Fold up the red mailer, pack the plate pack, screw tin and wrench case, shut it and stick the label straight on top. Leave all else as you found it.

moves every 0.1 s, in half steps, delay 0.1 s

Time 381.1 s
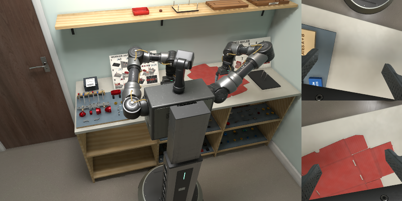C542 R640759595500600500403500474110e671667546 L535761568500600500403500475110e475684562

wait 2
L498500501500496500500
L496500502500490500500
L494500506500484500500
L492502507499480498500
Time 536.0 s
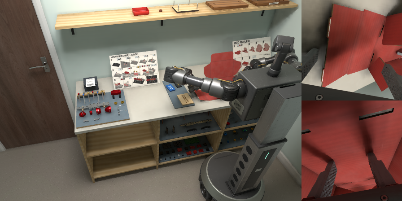C542 R675809630444582486525500403055e769723631 L607799612563576516574435518110e534715554

L503498505506500474500
L511492508505500477500
L518488508504500482500e499510494
L523484508502500487500
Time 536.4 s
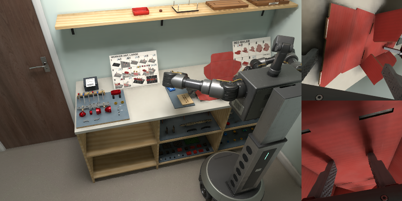C542 R675809630444582486525500403055e769723631 L608797612576562519560421515110e532721549

L521484509502500492500
L518486508
L519484510501500497500
L519484510499500498500
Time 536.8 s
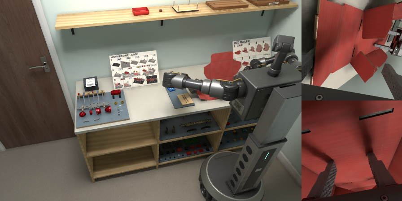C542 R675809630444582486525500403055e769723631 L612793613579558520556418514110e532721550

L518486508
L516484509499500503500
L516482509
L516482509498500505500
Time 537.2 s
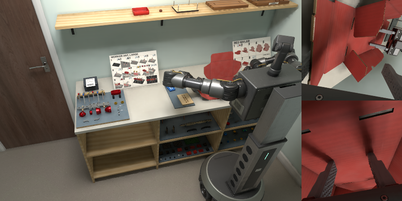C542 R675809630444582486525500403055e769723631 L616790614579558520556419514110e533720551

L516484507497500506500
L516482509498498508500
L517484511498498508500
L518486513499498510500
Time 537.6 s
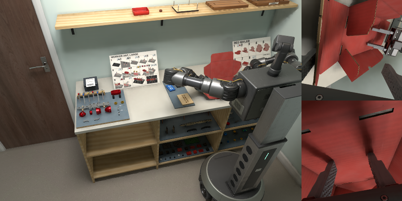C542 R675809630444582486525500403055e769723631 L619786615576562520560422515110e534716553

L518488513500498512500
L519490510499498514500
L519492510499498514500
L521494509499498514500
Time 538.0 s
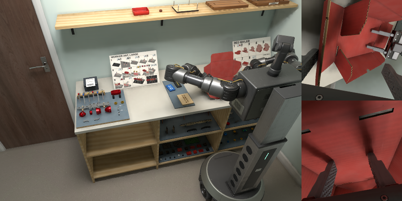C542 R675809630444582486525500403055e769723631 L623782616570569520567428517110e536712558

L521494509499496514496e524470530
L521494509500496516500
L521494509498498517493
L520494512498498517500
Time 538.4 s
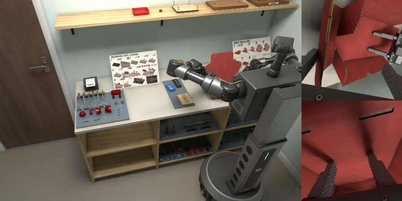C542 R675809630444582486525500403055e769723631 L627780617561577522574436518110e541706564

L520496512498498517497
L519498510498498517500
L517498511499498514500
L511500508500498509500
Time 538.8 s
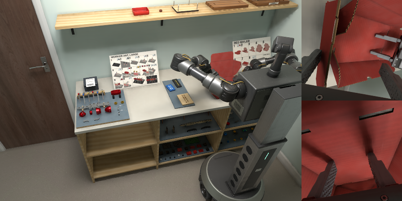C542 R675809630444582486525500403055e769723631 L633779618549585522583447520101e550698573

hold
hold
hold
hold
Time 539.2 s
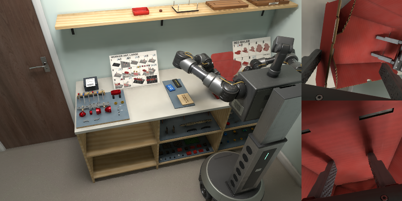C542 R675809630444582486525500403055e769723631 L633778619546586522584450521101e551698574

hold
hold
L501502506499500503497
L507502508498498505492
L512500509500498509500
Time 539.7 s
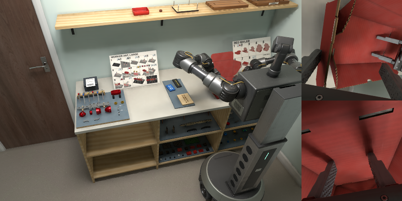C542 R675809630444582486525500403055e769723631 L634778619545587522585451521101e551697575

L515500510501498511487
L517500511501498513500
L520502512501498513493
L522502511502498515500
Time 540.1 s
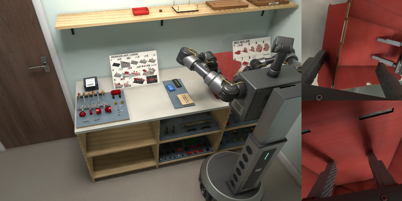C542 R675809630444582486525500403055e769723631 L637778620537590523588458522081e558694580

L521502509502498515495
L522504511501498513500
L522506511501498513494
L524506510501498511500
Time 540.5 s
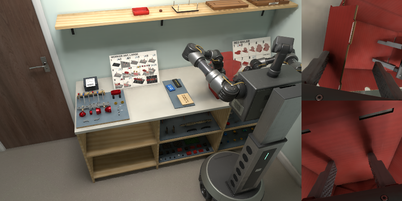C542 R675809630444582486525500403055e769723631 L642778621527593525592467523071e568690586

L525506512502498508495
L525508512500498504500
L525508512500500504495
L522510511499500503500
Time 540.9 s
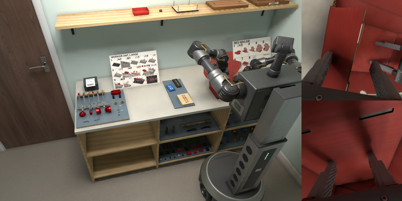C542 R675809630444582486525500403055e769723631 L648779622521594526593473523061e578688590

L522512511498500501497
L520514507
L517514506500500500500
L510512506
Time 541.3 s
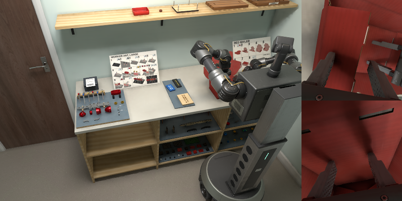C542 R675809630444582486525500403055e769723631 L652780623520595526594474523058e584689593

L506512506
hold
L500506504499500498503
hold
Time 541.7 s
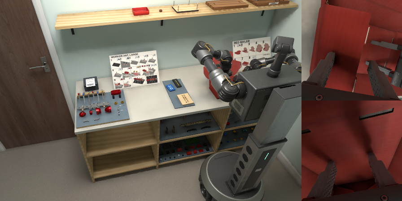C542 R675809630444582486525500403055e769723631 L653782624519595526594474523058e586690594

hold
L498506505499500498496
hold
hold
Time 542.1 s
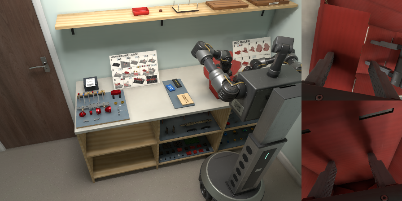C542 R675809630444582486525500403055e769723631 L654782624520594526594474523061e585690594

L498504505500500500505
L498504505500500500514
hold
L498504505500500500496
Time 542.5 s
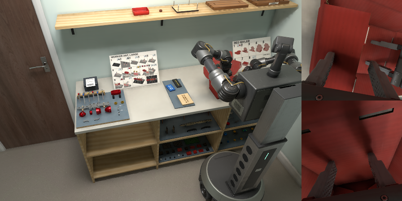C542 R675809630444582486525500403055e769723631 L654782624520594526594474523067e586690594

hold
hold
L500504504
hold
